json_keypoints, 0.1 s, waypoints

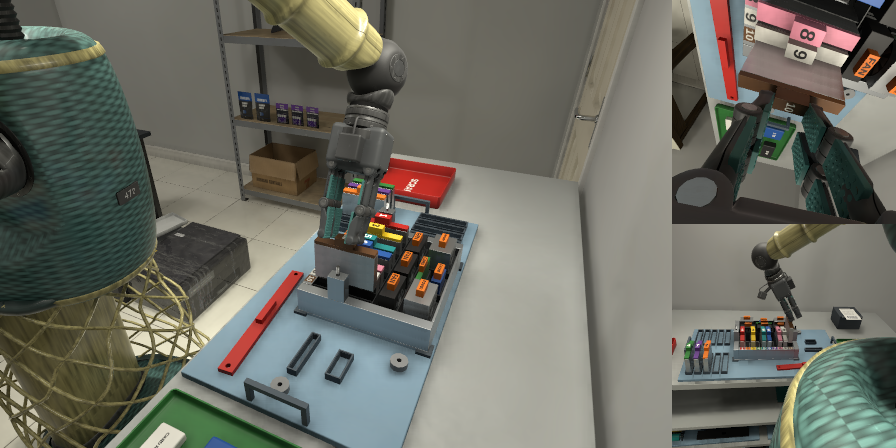R 662 -106 1060, -10 -49 -87, 98 -19 0, 29. Base. Camera 784 -605 1372, -22 83 -51, 97 25 -1
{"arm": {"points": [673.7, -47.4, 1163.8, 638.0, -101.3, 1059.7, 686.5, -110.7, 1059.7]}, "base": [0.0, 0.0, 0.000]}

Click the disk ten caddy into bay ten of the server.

{"arm": {"points": [671.5, -49.6, 1157.4, 649.8, -106.1, 1053.2, 670.2, -110.0, 1053.2]}, "base": [0.8, 0.0, 0.000]}
